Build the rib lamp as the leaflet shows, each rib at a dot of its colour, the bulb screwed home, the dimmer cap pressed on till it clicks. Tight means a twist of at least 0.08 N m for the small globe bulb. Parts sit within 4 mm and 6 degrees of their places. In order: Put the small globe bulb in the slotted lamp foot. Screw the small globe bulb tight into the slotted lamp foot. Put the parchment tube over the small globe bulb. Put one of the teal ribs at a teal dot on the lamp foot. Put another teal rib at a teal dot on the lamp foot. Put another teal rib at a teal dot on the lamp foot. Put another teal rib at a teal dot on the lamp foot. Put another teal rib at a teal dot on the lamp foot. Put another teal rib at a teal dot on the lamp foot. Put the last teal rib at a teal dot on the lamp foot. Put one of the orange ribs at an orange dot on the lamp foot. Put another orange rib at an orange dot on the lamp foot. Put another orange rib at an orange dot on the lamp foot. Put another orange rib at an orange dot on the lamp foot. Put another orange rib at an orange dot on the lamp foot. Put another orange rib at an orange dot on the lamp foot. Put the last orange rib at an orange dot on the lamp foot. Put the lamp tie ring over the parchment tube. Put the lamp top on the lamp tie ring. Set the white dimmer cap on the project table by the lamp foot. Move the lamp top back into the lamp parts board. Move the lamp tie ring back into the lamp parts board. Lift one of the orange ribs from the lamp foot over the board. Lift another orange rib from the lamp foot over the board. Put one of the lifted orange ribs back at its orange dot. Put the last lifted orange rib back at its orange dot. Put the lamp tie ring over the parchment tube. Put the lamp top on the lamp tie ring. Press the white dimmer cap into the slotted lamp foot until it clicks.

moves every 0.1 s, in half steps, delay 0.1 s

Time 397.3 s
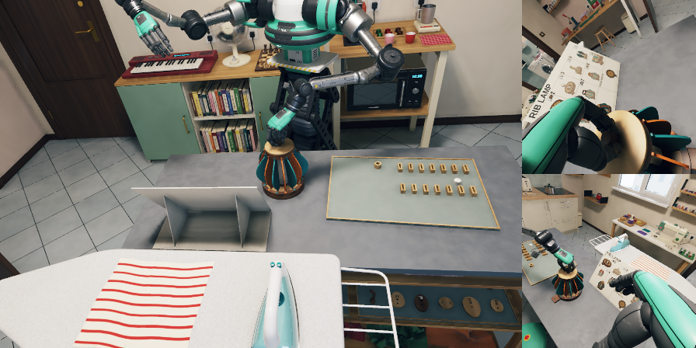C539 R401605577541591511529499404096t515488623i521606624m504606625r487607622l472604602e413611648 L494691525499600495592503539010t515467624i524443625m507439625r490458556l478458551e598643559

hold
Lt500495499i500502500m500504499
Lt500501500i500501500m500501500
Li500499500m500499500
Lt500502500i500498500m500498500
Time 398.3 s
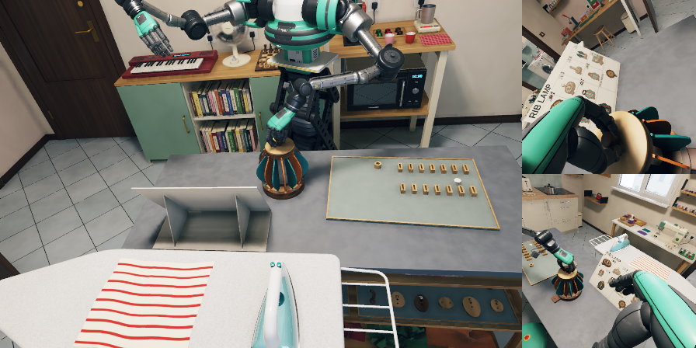C539 R401605577541591511529499404096t515488623i521606624m504606625r487607622l472604602e413611648 L494691525499600495592502539024t515473624i524435626m507432626r490458557l478459552e598643559

Lt500511500l500501503
Lt500508501l501502505
Li499500500r500500502
L501492501t499503501r500500502l501501503
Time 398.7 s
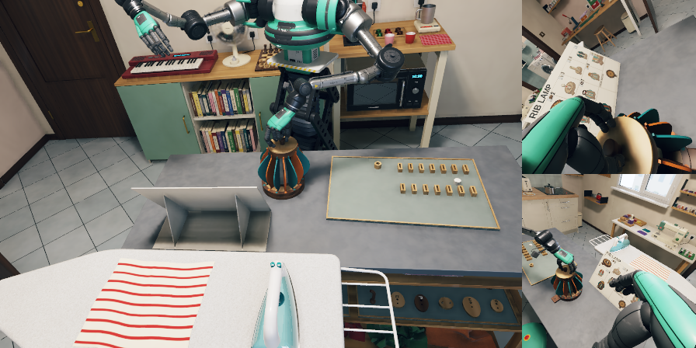C539 R401605577541591511529499404096t515488623i521606624m504606625r487607622l472604602e413611648 L493691525499600495592502539042t515485624i524428626m507428626r490460563l478461557e597643559

L501474501t499500500r500500502
L501456499t500496500r500500502l500500501e503480489
L500450497t500493500l500500501
L500462500
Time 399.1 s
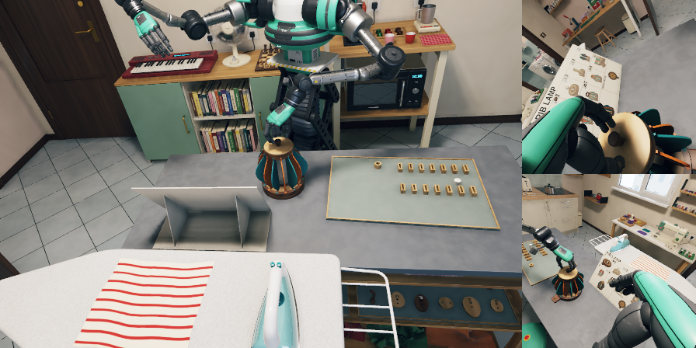C539 R401605577541591511529499404096t515488623i521606624m504606625r487607622l472604602e413611648 L494684525499600495592503539040t515483625i523428626m507428626r490460566l478461559e598640558

L499480501t500496500
L500494500t500498500
hold
hold
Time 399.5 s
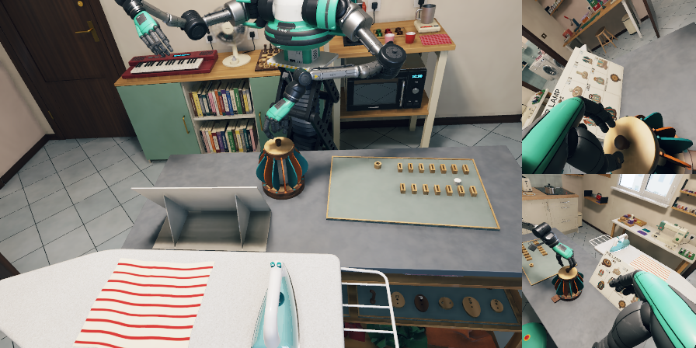C539 R401605577541591511529499404096t515488623i521606624m504606625r487607622l472604602e413611647 L493681525499600495592503539036t515479625i523428626m507428626r490460566l478461559e598640557

Li500498500m499500499
Lt500507501i499490502m499510493
Lt500519501i496478501m498523478
Lt500528499i495472499m500527460
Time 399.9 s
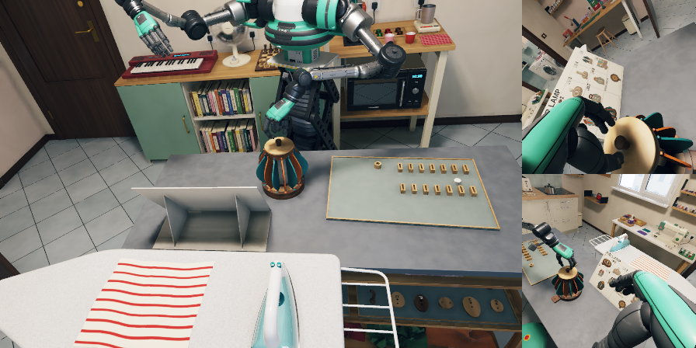C539 R401605577541591511529499404096t515488623i521606624m504606625r487607622l472604602e413611647 L493681525499600495592503539040t515483625i523422627m506434621r490460566l478461559e598640557

Lt500526497i494477496m502518461
Li495488497
Lm500500488
Lm500499494
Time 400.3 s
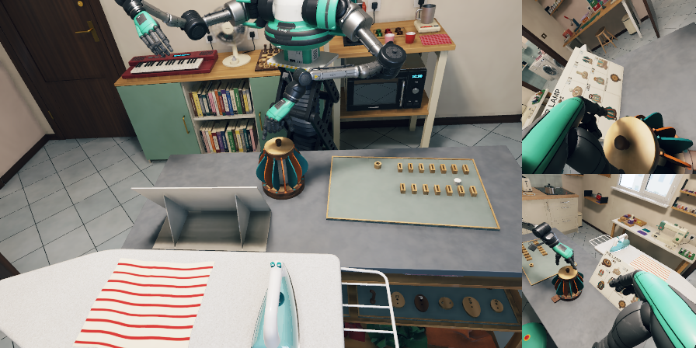C539 R401605577541591511529499404096t515488623i521606624m504606625r487607622l472604602e413611647 L493681525499600495592503539070t515511623i516396624m506457578r490460566l478461559e598640557

hold
hold
Li500499500
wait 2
L502498504503482500500t500495502i500503501
L502498510504460501500t500492502i500507502
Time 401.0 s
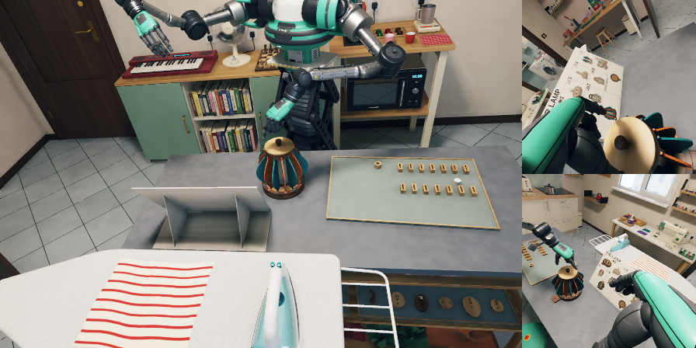C539 R401605577541591511529499404096t515488623i521606624m504606625r487607622l472604602e413611648 L494681525499600495592502539072t515512623i515394624m506456574r490460566l478461559e598640557

L505500513506444503500t500488503i500511503m500500498r500500499l501500499
L509502514504436504500t500494501i500507501m500501500r501500500l501500500
L517504514506430506500t500492500i500509500
L526506511506426506500t500493499i500508499m500500501r500500501
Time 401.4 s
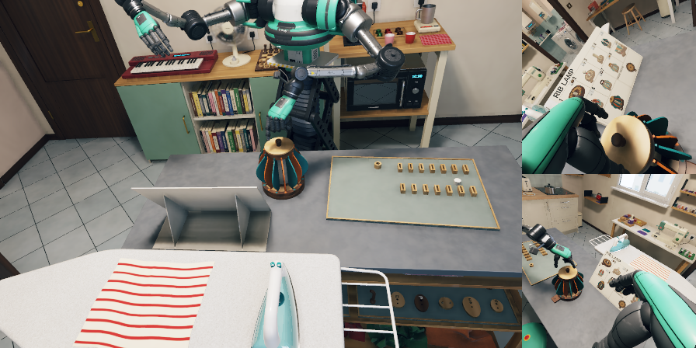C539 R401605577541591511529499404096t515488623i521606624m504606625r487607622l472604602e413611648 L495682528498600499569502573056t515502625i515405626m506457574r490460566l479461559e597644559

L540510510506422506500t500493499i500509499
L547512509504422507500t500492499i500509499
L534508505503448506500t500492500i500505500e494538527
Lt500496500i500504500e485550536
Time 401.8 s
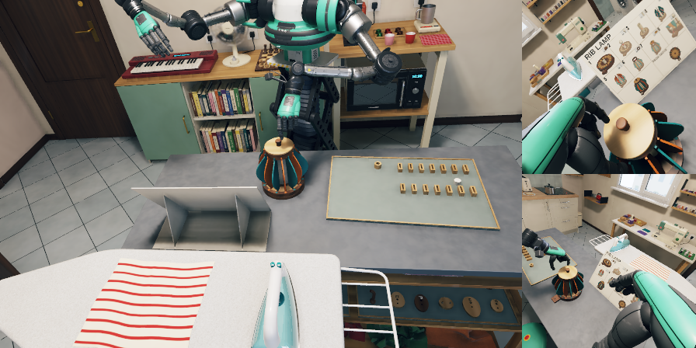C539 R401605577541591511529499404096t515488623i521606624m504606625r487607622l472604602e413611647 L503683530492600500522502598040t515492624i515417625m506456574r490460566l479461559e596650563

Lt500501500i500501500e478558543
L499500499499500499500t500497500i500505500m500500499r500500499e474560547
Lt500499500i500501500m499500500r500500499e470560552
Lt500498500i500503500e465558555
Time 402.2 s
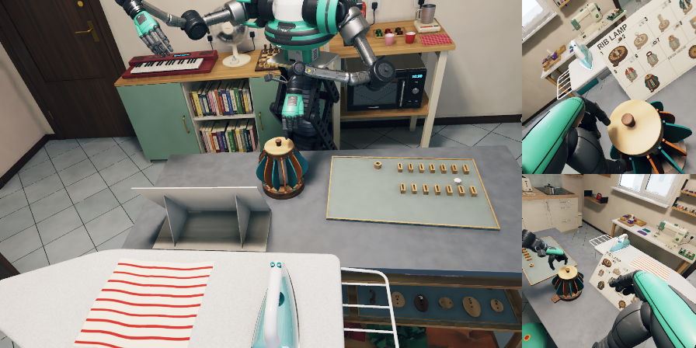C539 R401605577541591511529499404096t515488623i521606624m504606625r487607622l472604602e413611648 L503684530492600500519501598035t515489624i515420625m506456574r490460566l479461559e591662573

L500498500t500499500i500498500m500500501r500500501e460554556
Le456550561
L520504499499482501500t500496500i500505500e469542562
L557516499500448506500t500495500i499505500e495530564
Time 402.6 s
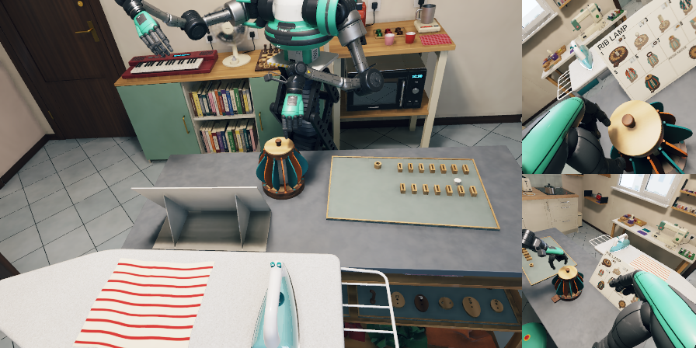C539 R401605577541591511529499404096t515488623i521606624m504606625r487607622l472604602e413611648 L504684530492600500518501598034t515487624i515420625m506456575r490460566l479461560e584672585

L588526498500428511500i500505500
L606530496499426513500t500499500i500501500
L613534491497432511500t501495499i501505499m500500499r500500499l500500499
L614534487497440509500t500499500i500501500l500499500
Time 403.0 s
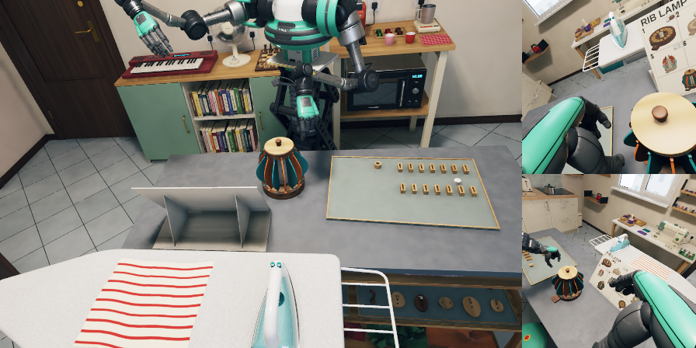C539 R401605577541591511529499404096t515488623i521606624m504606625r487607622l472604602e413611648 L522689530486599495471501596027t515483624i515425625m506456575r490460567l479461560e589676600

L613534486496446507500t500498500i500502500
L611534487496448507500t500494500i500506500m500500498r500500498l500500499e534494557
L611534487496450507500t500499500i500499500m500500501r500500501l500501500e530492553
L611532484494452506500t500501500m500500501r500500501e514498558
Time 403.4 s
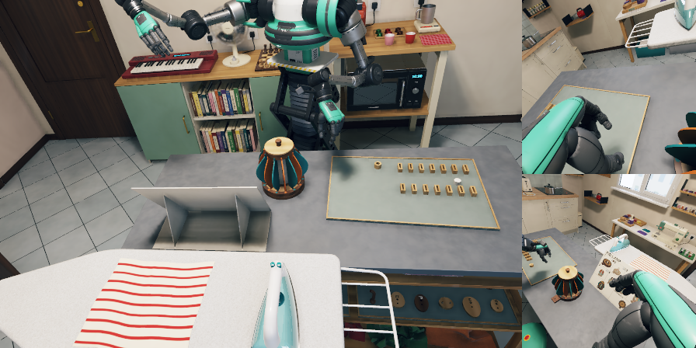C539 R401605577541591511529499404096t515488623i521606624m504606625r487607622l472604602e413611648 L542696527484598488441500581023t515480624i515428625m506456573r490460565l479461559e595675610

L611532484493456504500l500500501e503498558
L609534485493460504500e504496548
L610534483493464504500e508494538
L611534482493466504500e508494530
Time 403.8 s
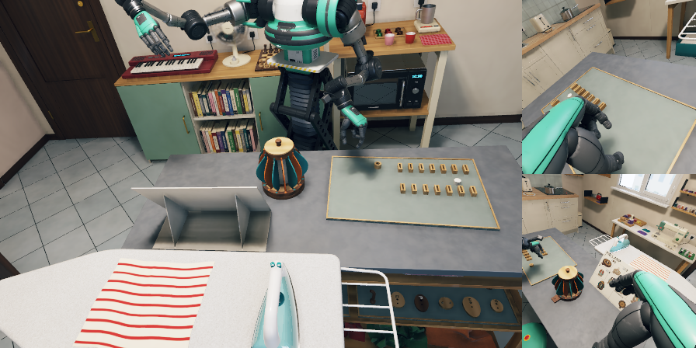C539 R401605577541591511529499404096t515488623i521606624m504606625r487607622l472604602e413611648 L565702525485597479419500559025t515481624i515426625m506456574r490460566l479461560e597674621

L610534480494468503500e508494521
L608532482493472502500e509492514
L610532480493474502500e509494508
L610534480493476502500e509496503
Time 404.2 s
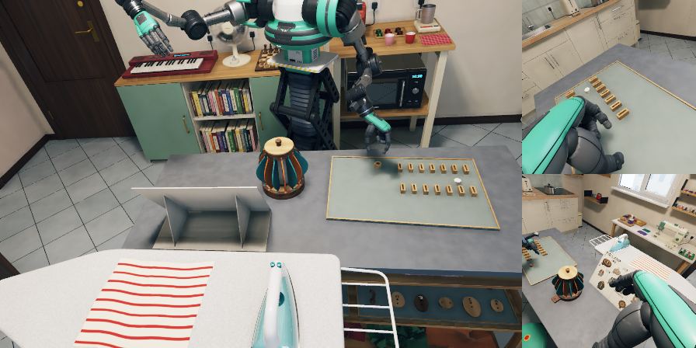C539 R401605577541591511529499404096t515488623i521606624m504606625r487607622l472604602e413611648 L588709521488595472408500539025t515481624i515426625m506456574r490460566l479461560e598673625

L608534479493480502500e511496497
L608534479493482502500e513494493
L610534477494484500500e514494486
L608532476494488500500e516492480
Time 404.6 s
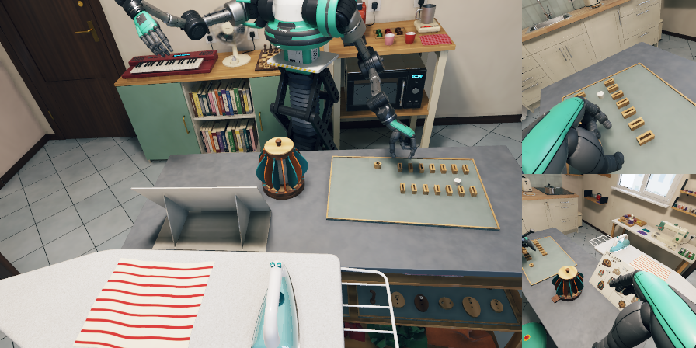C539 R401605577541591511529499404096t515488623i521606624m504606625r487607622l472604602e413611648 L611716517491594466403500525025t515481624i515426625m506456574r490460566l479461560e601672625

L608532476494490500500e519492474
L610532475494492500500e520490470
L610532475496494502500e522488463
L608532473494494500500e524486457
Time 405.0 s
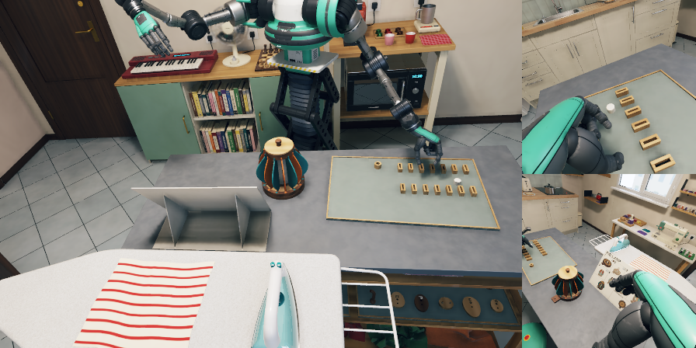C539 R401605577541591511529499404096t515488623i521606624m504606625r487607622l472604602e413611648 L637724512493592462401500517025t515481624i515426625m506456574r490460566l479461560e606669619

L601530475494494500500
L587524478496496499500
L559514484497498500500
L527506492
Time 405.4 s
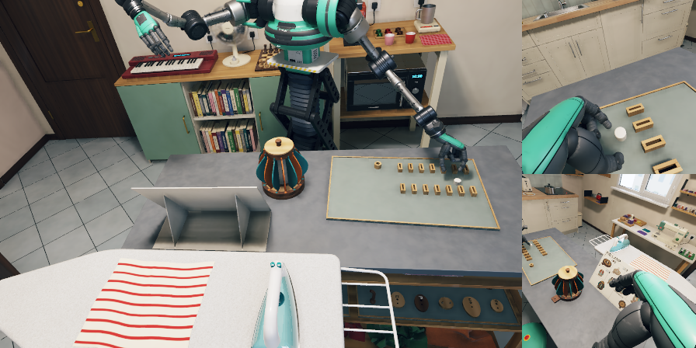C539 R401605577541591511529499404096t515488623i521606624m504606625r487607622l472604602e413611648 L656730508494591459401499514025t515481624i515426625m506456574r490460566l479461560e610667610

hold
hold
hold
hold
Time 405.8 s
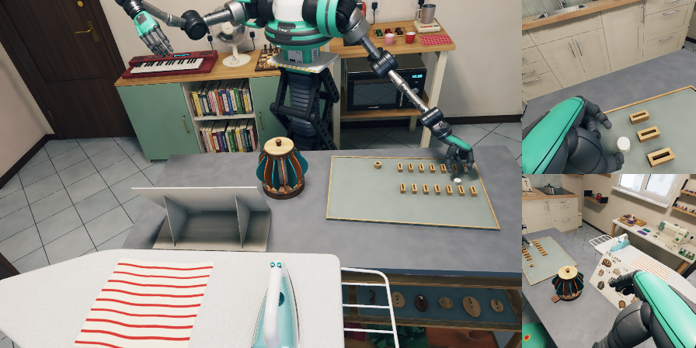C539 R401605577541591511529499404096t515488623i521606624m504606625r487607622l472604602e413611648 L658730508494591458401499513025t515481624i515426625m506456574r490460566l479461560e610666610

hold
L500500497
hold
hold
hold
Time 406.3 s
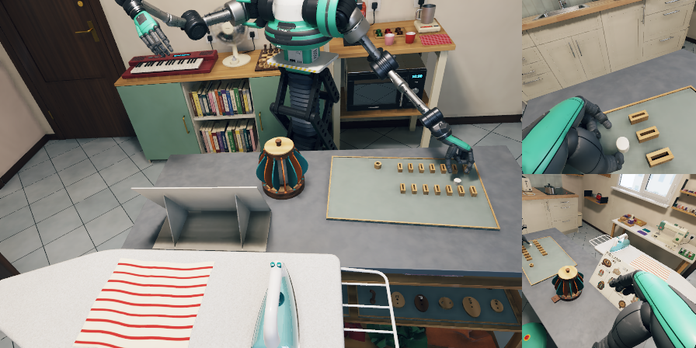C539 R401605577541591511529499404096t515488623i521606624m504606625r487607622l472604602e413611648 L658731507494591458401499513025t515481624i515426625m506456574r490460566l479461560e610666609

L500514489
L499530477500498497500
L498540479
L498540487
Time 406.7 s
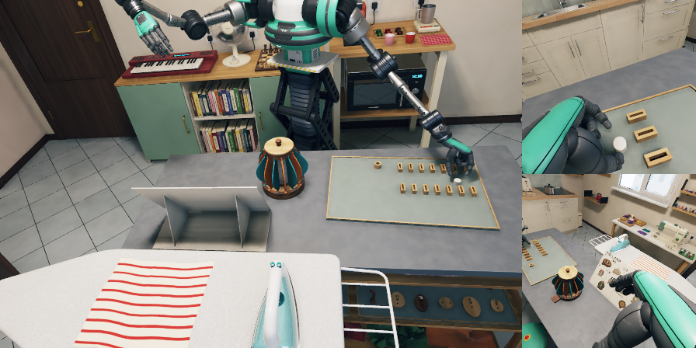C539 R401605578541591511529499404096t515488623i521606624m504606625r487607622l472604602e413611648 L658734505494591458401500513025t515481624i515426625m506456574r490460566l479461560e608667606

L498528496
hold
hold
Lt500496500i500502500
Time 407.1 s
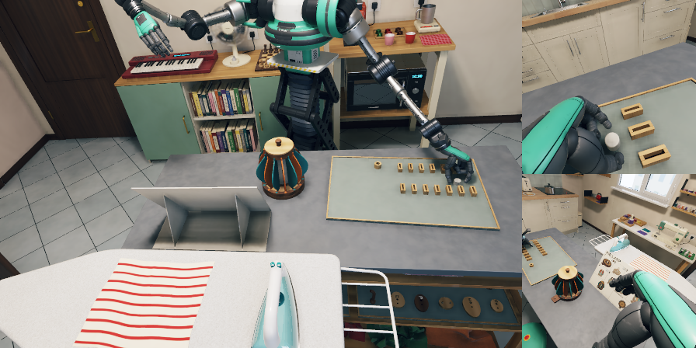C539 R401605577541591511529499404096t515488623i521606624m504606625r487607622l472604602e413611648 L658739503495591458401500513025t515481624i515426625m506456574r490460566l479461560e606668602

Lt500494500i500504500
hold
Lt500495500i500504500
Lt500496500i500504500
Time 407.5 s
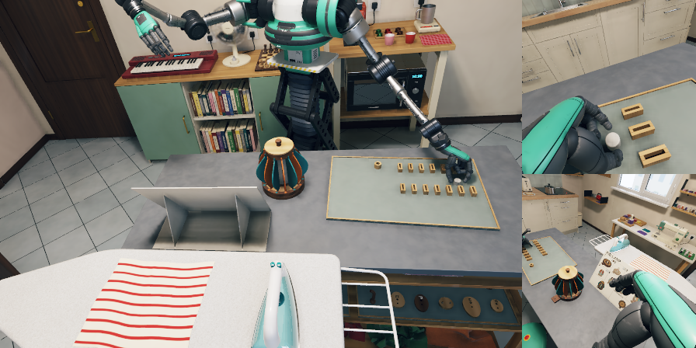C539 R401605577541591511529499404096t515488623i521606624m504606625r487607622l472604602e413611648 L658739503495591458401500513018t515476624i515429625m506456574r490460566l479461560e606668602

Lt500496500
Lt500496500i500504500
Lt500496500i500504500
Lt500496500
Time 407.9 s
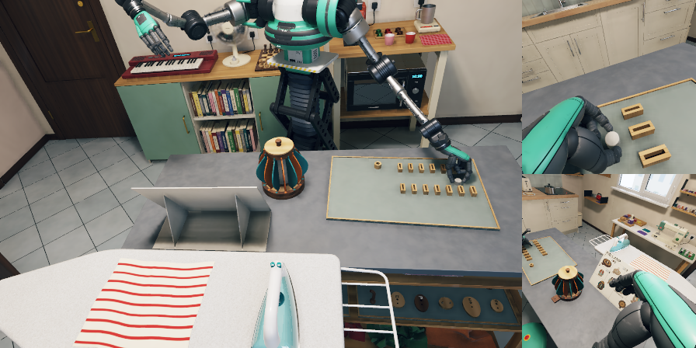C539 R401605577541591511529499404096t515488623i521606624m504606625r487607622l472604602e413611648 L658739503495591458401500513011t515471624i516433625m506456574r490460566l479461560e606668602

Lt499500500i499500500
Lt500494498i500506498m500500499r500500499l500500499
Lt501487496i502513496m500500497r500500497l501500497
Lt502483495i503517495
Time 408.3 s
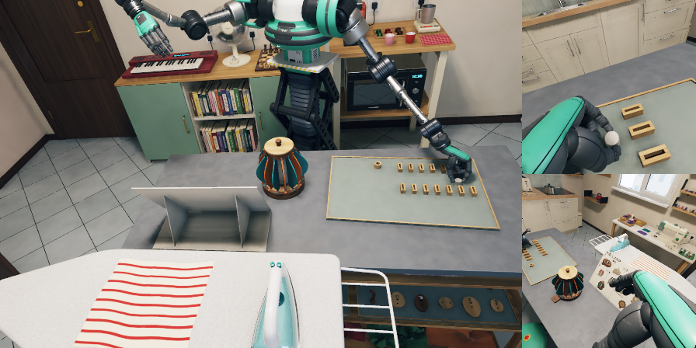C539 R401605577541591511529499404096t515488623i521606624m504606625r487607622l472604602e413611648 L658739504495591458401500513008t515469624i515435625m506456573r490460565l479461559e606668602

Lt502484495m500500497r500500497l501499497
Lt502483494i502516495m500500497r500500497l501500497
Li502517494m500500497r500500497
Lt502482494m500500497r500500497l500500498
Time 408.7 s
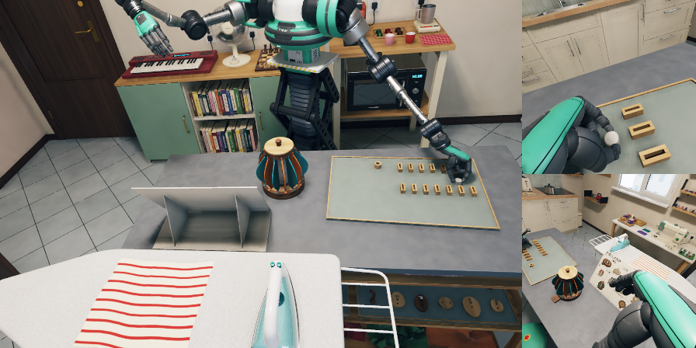C539 R401605577541591511529499404096t515488623i521606624m504606625r487607622l472604602e413611648 L658739503495591458401500513007t515468624i516435625m506456570r490460562l479461555e606668602

R503502503 Li502518494m500500497r500500497l500500498
R512518514494494497500e489526523 Lm500500497l500500498
R522538526490488496500e481548549 Lm500500497r500499497l500499498
R534560540486482492500e478566576
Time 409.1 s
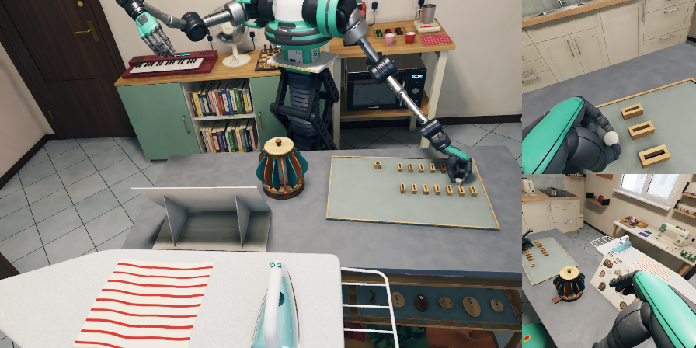C539 R403609580541591510533495406096t515488623i521606624m504606625r487607622l472604602e411616652 L658739503495591458401500513007t515468624i515436625m507456566r490460558l479460552e606668602

R542572548484478488500e484572584 Lm500499497
R541568547484480488500
R532552536487484490500 Lr499499499l500499499
R517530519493490493500
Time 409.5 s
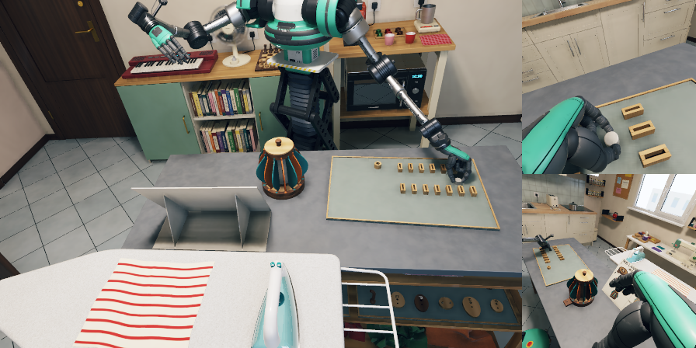C539 R410621588546589506543484411096t515488623i521606624m504606625r487607622l472604602e409627664 L658739504495591458401500513008t515468624i515436625m507455563r490459557l479460552e606668602

R507512507
Lr500498499
hold
L501496501
